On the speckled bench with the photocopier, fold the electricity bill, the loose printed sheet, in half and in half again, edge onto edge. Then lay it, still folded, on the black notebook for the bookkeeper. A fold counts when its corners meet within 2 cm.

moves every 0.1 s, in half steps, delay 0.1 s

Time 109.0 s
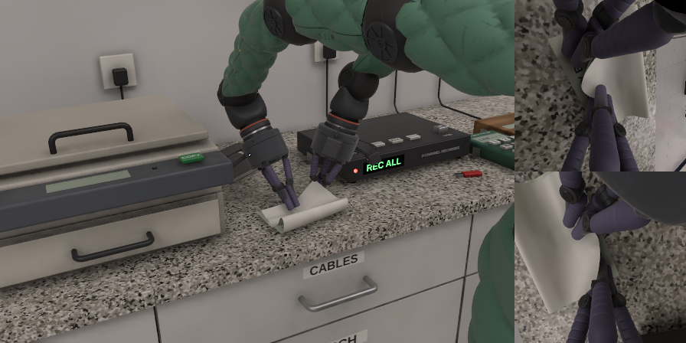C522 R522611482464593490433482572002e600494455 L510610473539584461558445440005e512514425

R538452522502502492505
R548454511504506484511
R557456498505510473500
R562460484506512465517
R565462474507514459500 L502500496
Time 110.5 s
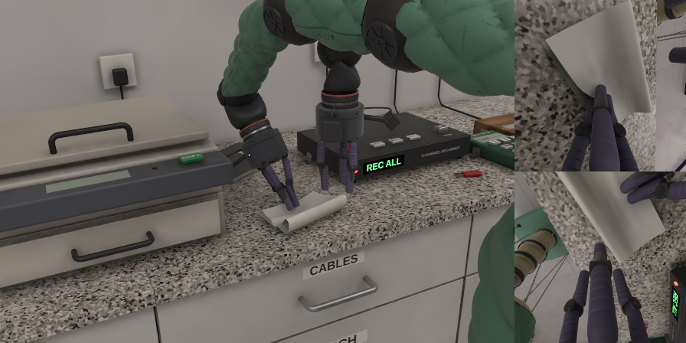C522 R528597461501600500441501581039e591480437 L510610472539584461558445440004e512514425

R474520480
hold
R497504496
hold
hold
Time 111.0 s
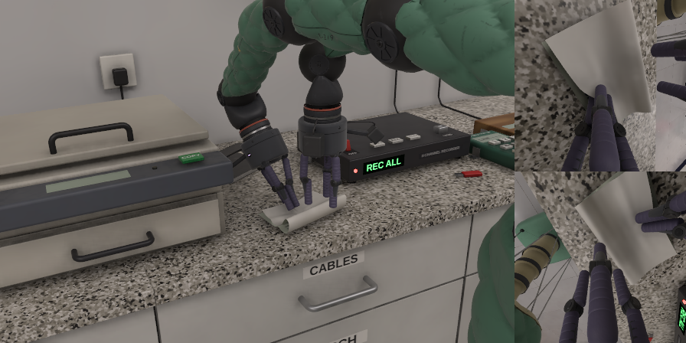C522 R523600458500600500441501581039e587483436 L510610472539584461558445440004e512514425

hold
R503500499
R502506501
R501514503
R499520502
R500522500498500499500
R503520499496500498500
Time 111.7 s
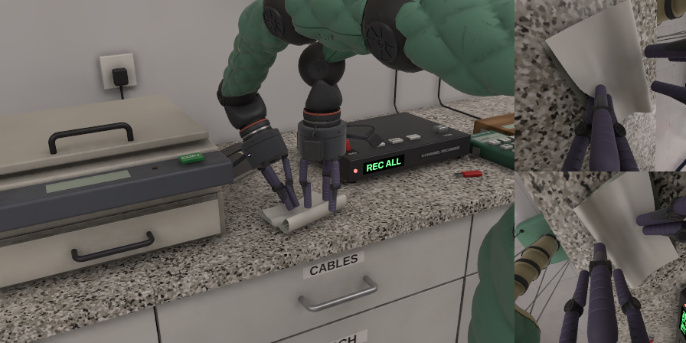C522 R523603458501600499441501580039e586485437 L510610472539584461558445440004e512514425

R504520497
R506518496496500498500
R504518496496500498500
R506516496495500497500
R504512496
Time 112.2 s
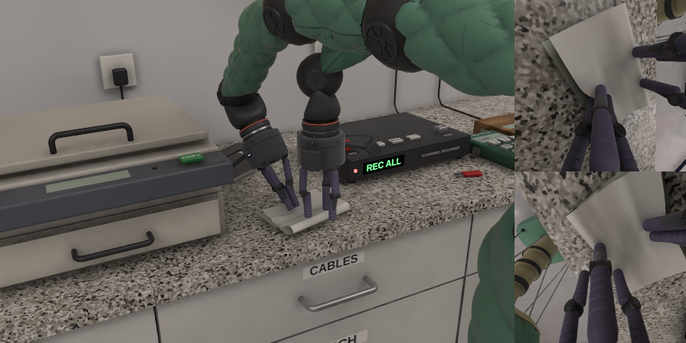C522 R523607457502600497441504580039e585489438 L510610472539584461558445440005e512514425

R504508497
hold
hold
hold
hold
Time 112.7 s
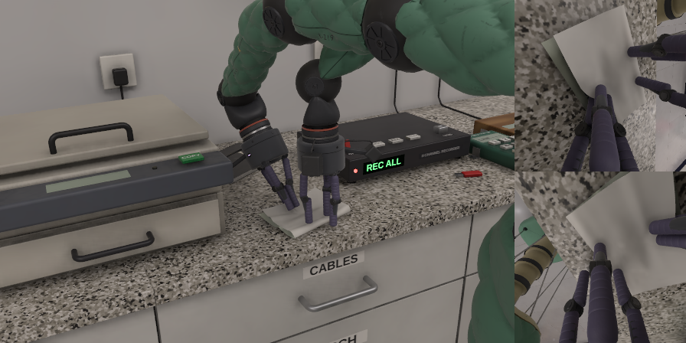C522 R524609457503600495441505580039e585490438 L510610472539584461558445440005e512514425

R503498499
R503502499498500499500
R503504499
R503508499497500496500
R503508499
R503508499
R503508499
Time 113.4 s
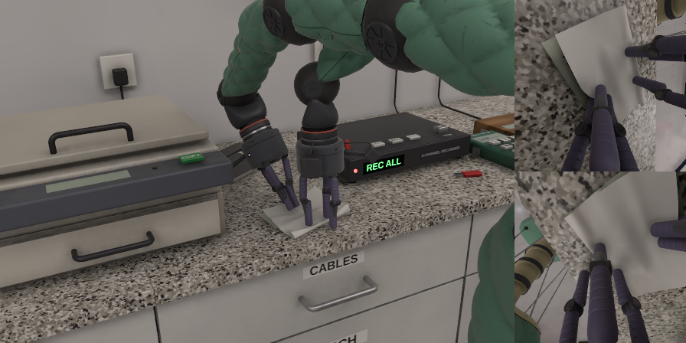C522 R523611457504600494441507580039e584492439 L510610472539584461558445440005e512514425

hold
R504496496
R505484494500500500527
R511478488502500501500
R515480483503500504540
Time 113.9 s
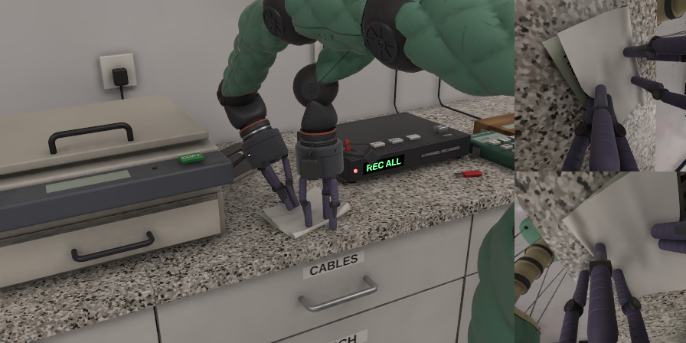C522 R524610457504600494441507580039e584491438 L510610472539584461558445440005e512514425

R520490479503500504540
R520504479501500503540
R517512484500500500540
R510516489500500500540
R507518495500500500540
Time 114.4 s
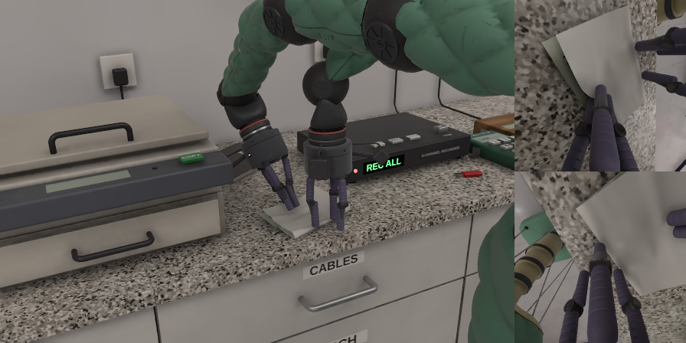C522 R526610454503600496441505580048e586488437 L510610472539584461558445440005e512514425

R506522496500500500540 L504498497499500502505
R504522500500500500525 L504496496
R504518500 L506490496500500500515
R504512497 L507482495500500500500
L507472495500500500527
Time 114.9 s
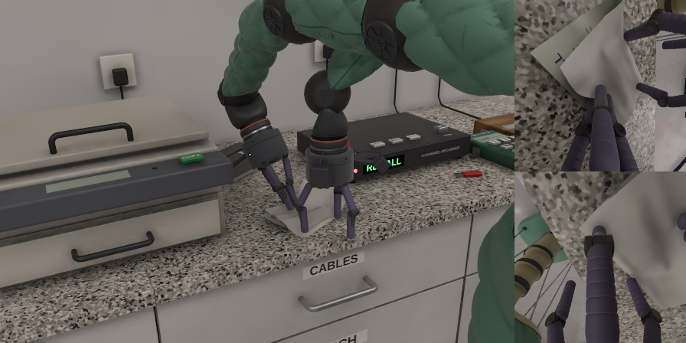C522 R527614453503600496441505580098e585491438 L510610472538584461559445440008e512513424

R503500499 L504462497501500503500
L501454503503500504507
L497446510504500504500
L494444512504500504500
L495458511
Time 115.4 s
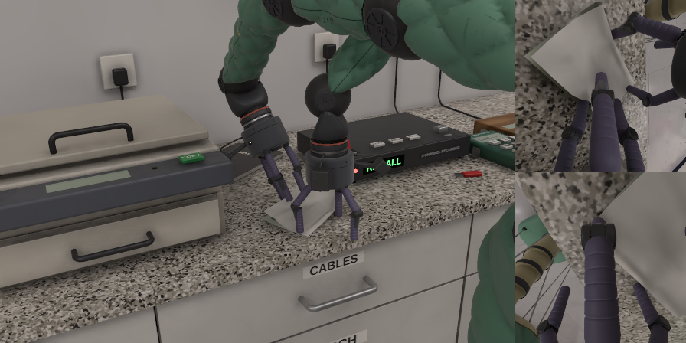C522 R527614453502600496441505580100e585491438 L510602473537585463560447439036e513506423

L497474505
hold
hold
hold
hold
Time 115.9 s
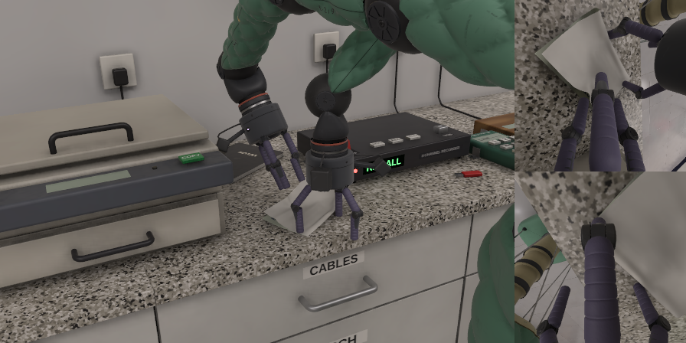C522 R527614453502600496441505580100e585491438 L509598474536586463560448439036e513504423

R504494497 L503494499
R504486497499500497495 L502490501
R505474498 L500484500
R508462502500500500474 L499480502
R519452507 L499476502
R528450512502502501463 L501476503
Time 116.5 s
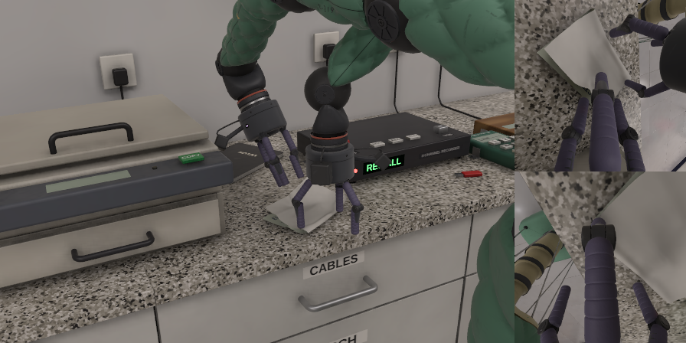C522 R528610453503600495441505580088e586488438 L509596475536586463560448439036e513503423

R529452519502510505500 L501478503
R523462525504518509489 L501484503
R511472530505530516500
R501480534506536519500 L503494499
R494484535507542521500
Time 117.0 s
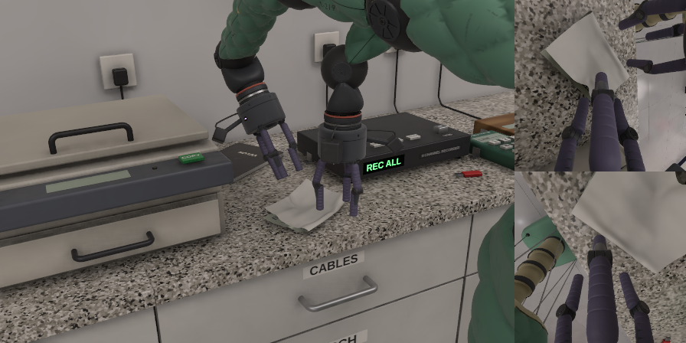C522 R531603459495600498452499588059e594480439 L508594475536586463560448439036e513503423

R493486537509542522495
R493488537509544522500
R492486538509544522497
R493488537509544522500
R490486538511544523500
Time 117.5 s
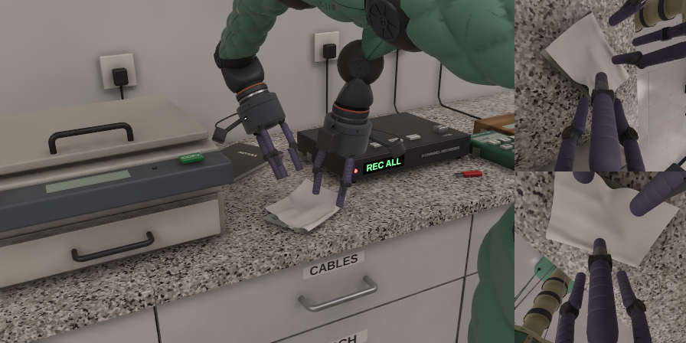C522 R529601467481598508482489598051e599479440 L508594475536586463560448439036e513503423

R491486536510542525500
R492486534508542524496
R495488529508534520500
R497492523506528514500
hold
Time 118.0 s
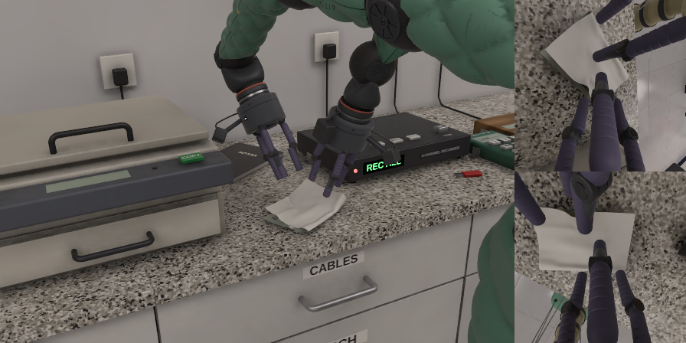C522 R527599473471593520510482598047e603479439 L508594475536586463560448439036e513503423

R502496505
hold
R503496499
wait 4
L504494497
hold
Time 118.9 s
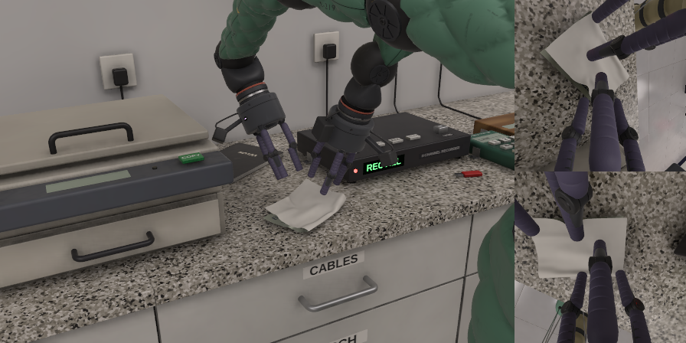C522 R527599474470593522514482597047e603480438 L508594475536586463560448439036e513503423

hold
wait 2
R505502498499502502500
R506508496
R509518496500504500500
R509526496500506500500
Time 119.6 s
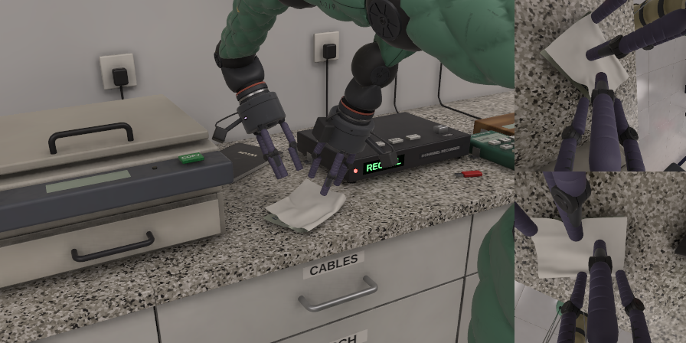C522 R527600474470593522515482597047e603481439 L508593475536586463560448439036e513502423

R509530496
R509528496502504501500
R506526496
R504522497 L504496497
R504520497
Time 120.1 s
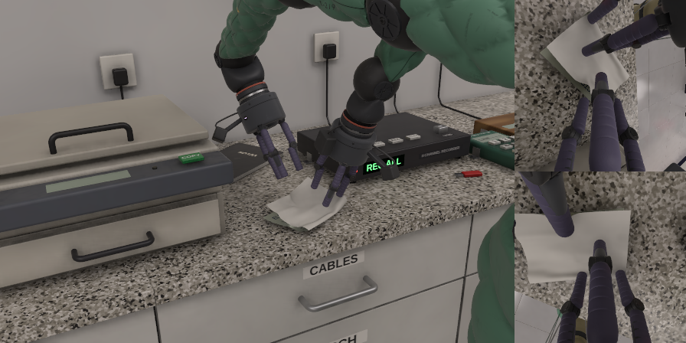C522 R528606474471593523517481597047e602486438 L508593475536586463560448439036e513502423

R504518497e489514512
R503514499e493512510
R503510499
R503508499
hold
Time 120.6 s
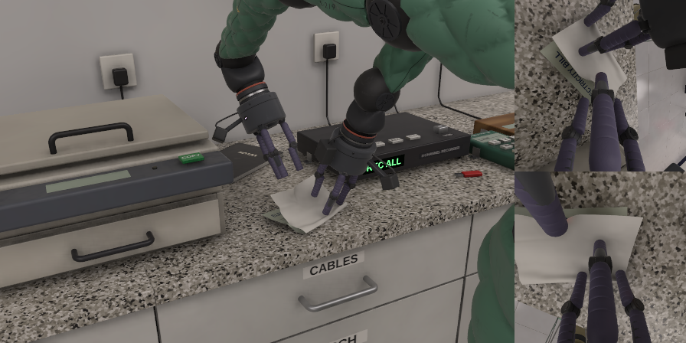C522 R528610474470593523518481597047e601488439 L508593475536586463560448439036e513502423

R504504497
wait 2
R504502497
R504498497
R504494497
R504488497
R504480497
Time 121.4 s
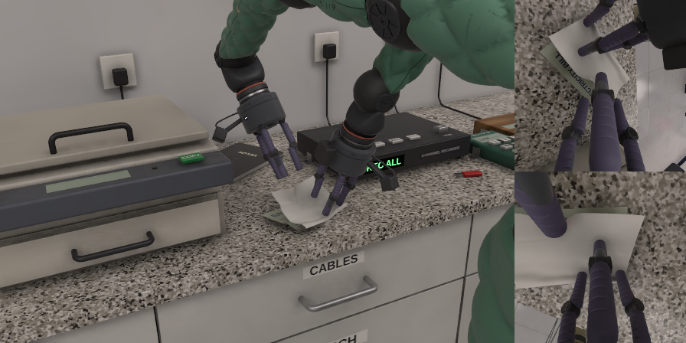C522 R528610474471593523518481597047e601487439 L508593475536586463560448439036e513502423

R504474497
R505470498
R505468498
R505470498
R504476497
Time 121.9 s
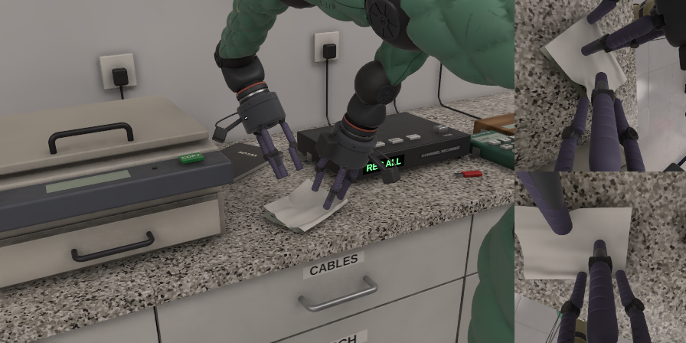C522 R529605473470593523518481597047e603483438 L508593475536586463560448439036e513502423

hold
hold
hold
hold
R504500496500508500500
R507502495500516500500
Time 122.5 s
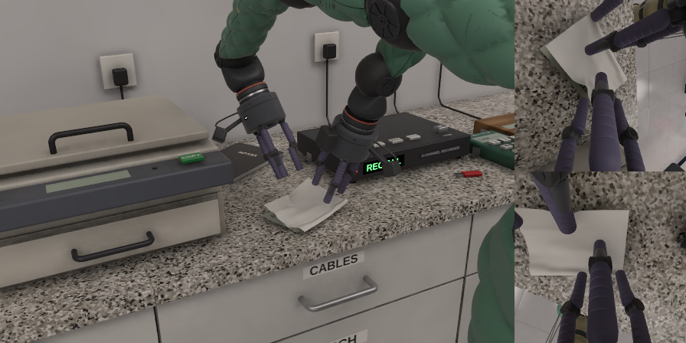C522 R529603473470593523518481597047e603482438 L508593475536586463560448439036e513502423

R510506494500526500500
R513510493500532500500
R512512495500526500500
R509514496
R504512497500502500500
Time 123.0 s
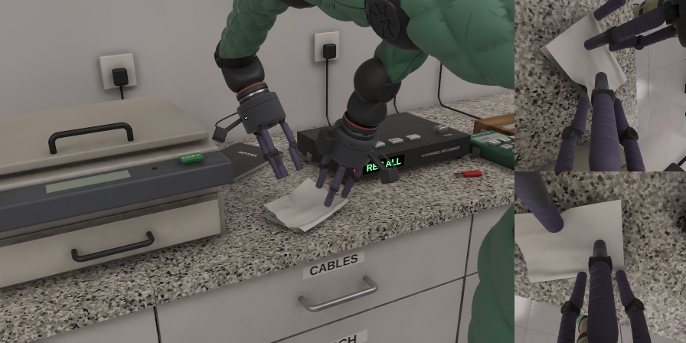C522 R530605472475593528534482592047e602485435 L508593475536586463560448439036e513502423

R501510498500492500500
R500510500500484500500
R499508502500480500500
R500506500500482500500
R500504500500486500500
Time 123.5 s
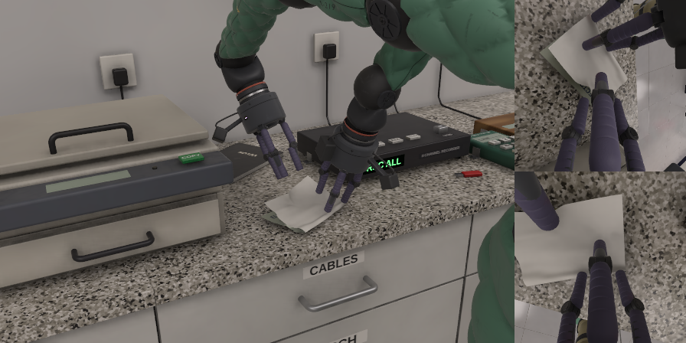C522 R530608473473593526527482595047e602487437 L508593475536586463560448439036e513502423

hold
hold
hold
hold
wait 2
R501498498498498499500
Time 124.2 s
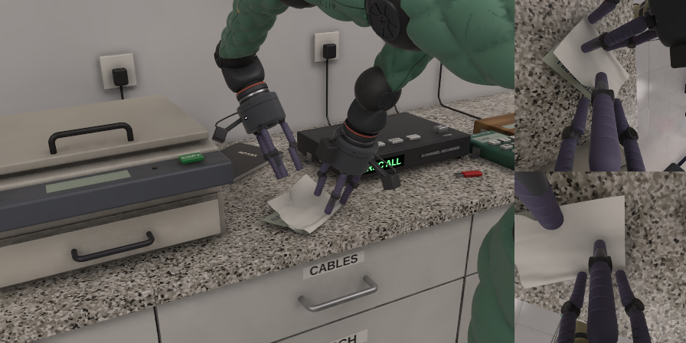C522 R529609473472593524522482596047e602487438 L508593475536586463560448439036e513502423

R501500498496498496500
R500502500491496491500
R499504502488494487500
R499506502488492485500
R500506500488492485500
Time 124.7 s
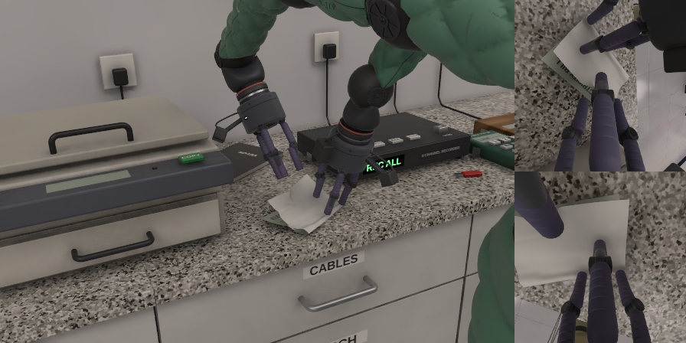C522 R529610473478596518518486597047e599486441 L508593475536586463560448439036e513502423

R500506500488494487500
R501506498492496489500
R501504498495496493500
R501502498496498496500
hold
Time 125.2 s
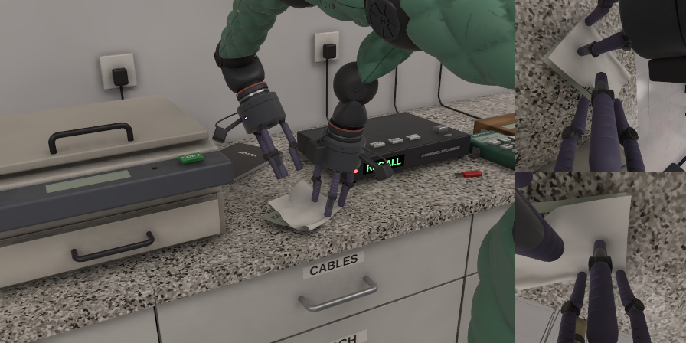C522 R528611473484598512514490599047e595488443 L508593475536586463560448439036e513502423

hold
R504502497
R504502497500500500500
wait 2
R502502496500494500500 L502488496504504502500
R501502494500486500500 L500480496508510506495
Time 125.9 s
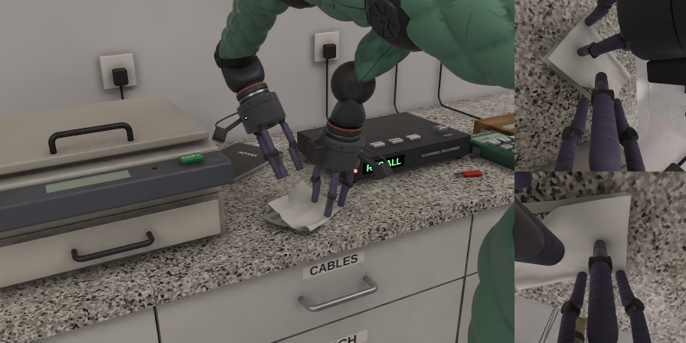C522 R528611473485598511513491599047e595488443 L508593475536586463560449439036e513502423

R498502490500478500500 L496464494516516513500
R495502488500470500500 L496454491521520520494
R494502486500466500500 L497450480528518525500
R495502484499462502500 L501454471531514527500
R495502484499460502500 L504460462533508528500
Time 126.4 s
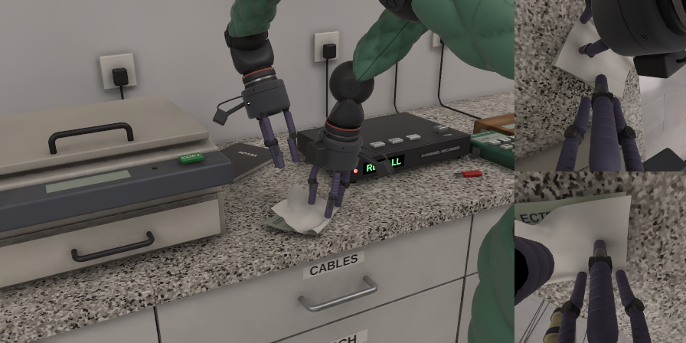C522 R527611471483598508494491599047e594488444 L507586473521594473558466426030e514483415

R495502484501460503500 L509466455536504527500
R494502486502460501500 L510472449537502528500
R493502483500460500500 L515474445537502528510
R493502483500460500500 L518482433537500528500
R495502484499460502500 L523490424536500527522e512426419
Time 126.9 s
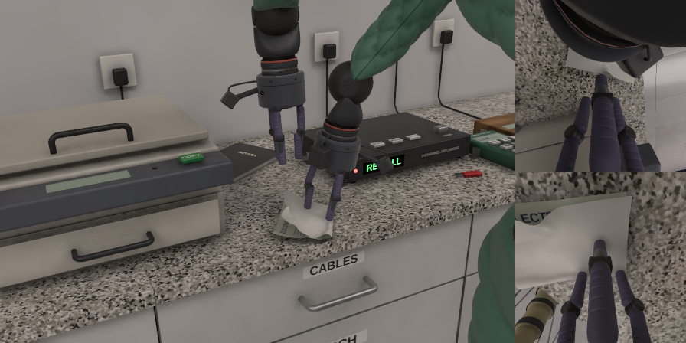C522 R525611469482598503467491594047e594488444 L509581463501600498560498420030e516462398

R496502485499462502500 L525500419534500526500e509440428
R498502486499466502500 L527504420531500522500e511456434
R497502487500470500500 L530508423528500521527e515472438
R494502490498474499500 L542516421523502516500e524492440
R493502492497476496500 L540516430523504516500
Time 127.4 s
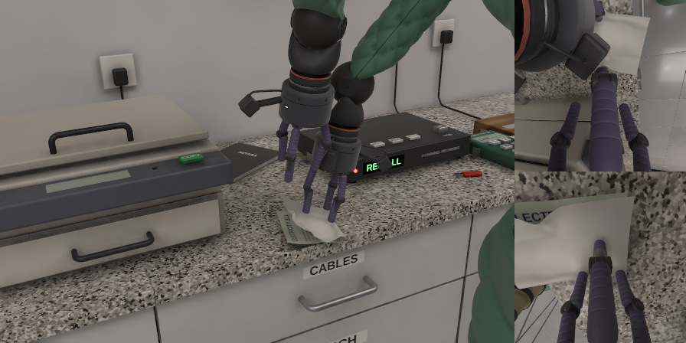C522 R524611466480598499445490583046e593488445 L513582447484597521558526423062e519452383

R496502489499474497500 L539522441523504516511
R497502487498474499500 L543534446523502516500
R497502487500472500500 L549542451521502515500
R497502487500472500500 L557552453523502516511
R497502487500468500500 L566558450524504519500
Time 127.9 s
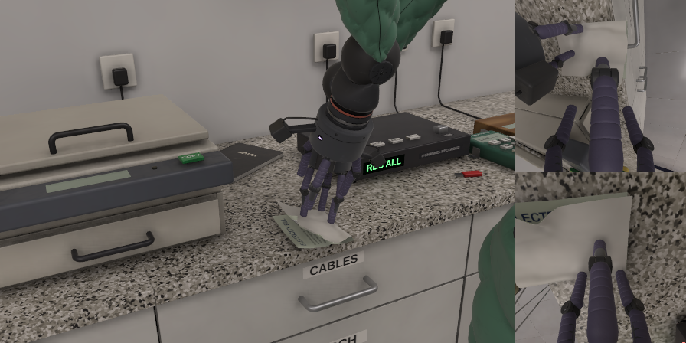C522 R523611465482598495430491571046e592489445 L521589436474590536553544427081e527458372

R496502485500466500500 L572564447528504521514
R496502485499464502500 L575568444530506520500e538584495
R498502486499466502500 L574566448530506520508e529588519
R499502488499470502500 L563554456526504515500e513576540
R500502491500478500500 L547538470520504510500e502562544
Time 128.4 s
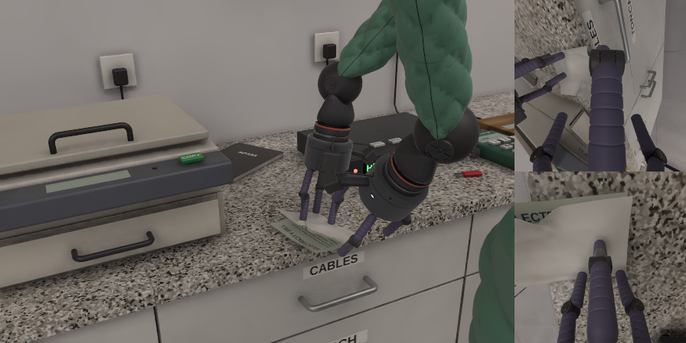C522 R522611462483598491416490553047e590490445 L535603426464577553543564436100e534474372

L529518483511502505500e501536534
hold
hold
hold
hold
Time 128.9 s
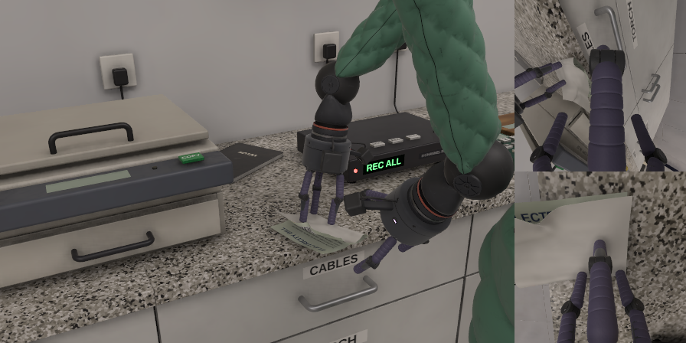C522 R521611462484598490413491549046e590490444 L538605424462573557541568439100e535479376

hold
hold
L501498498
L500498500
hold
L500498500
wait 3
L497504505500500500496
L494510512500500500487e487514521
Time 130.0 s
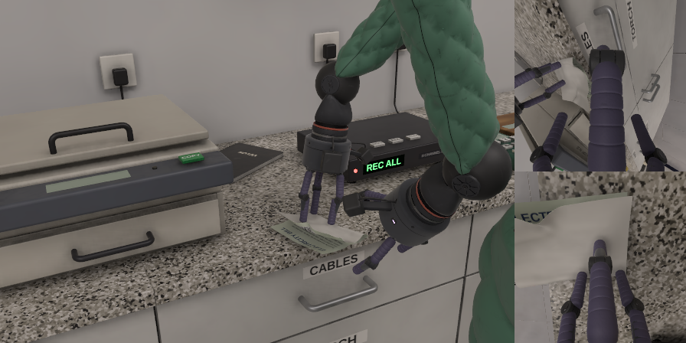C522 R521611462484598490413491549046e590490444 L538606424463573557541568439100e534479376

L486520524e476526539
L481528533502502501482e467534548
L477530537
L476526539500502500488
L476518539
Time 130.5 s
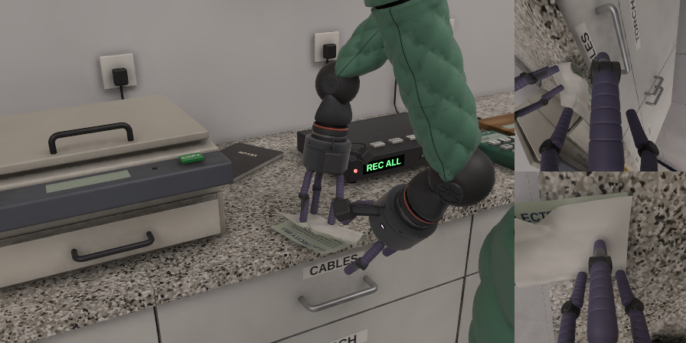C522 R521611462484598490413491549047e590490444 L534611429463573557540568439080e529485383

L477514536
L480510535
L479506532502500501493
L485500526
L489494517500500500481
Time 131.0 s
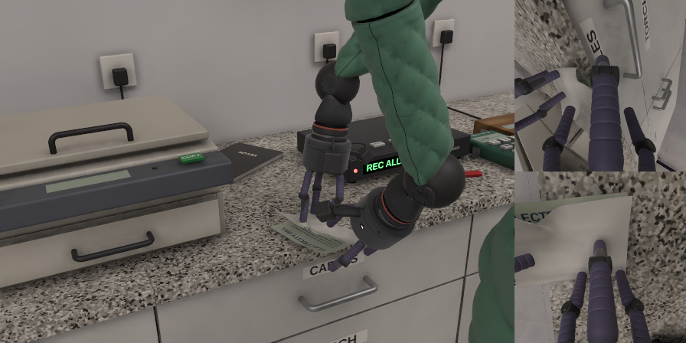C522 R521611462484598490413491549046e590490444 L529614437463573557540568439073e527487385

L495488509
L502484501500500500472
L504484497
L504486497500500500477
L503490499
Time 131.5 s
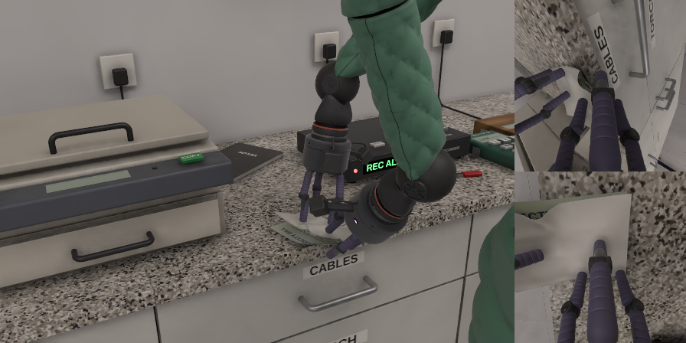C522 R521611462484598490413491549046e590490444 L528612438463573557540568439035e527485385

L503492499
hold
hold
hold
L503496499501500503490
L503496499501500503490
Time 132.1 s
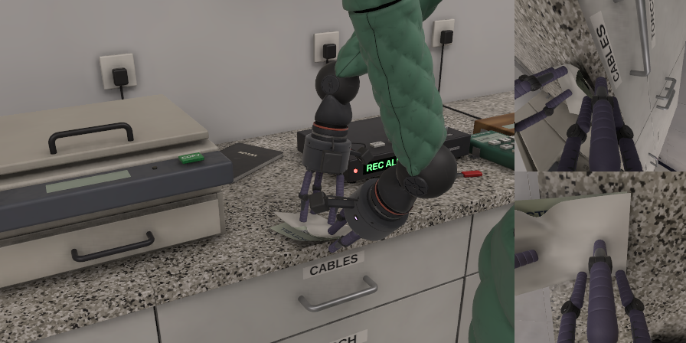C522 R521611462484598490413491549047e590490444 L528611438463573557540568439024e528484384

L503496499500500500490
L503496499500500500500
hold
hold
hold
L500496500500500500493
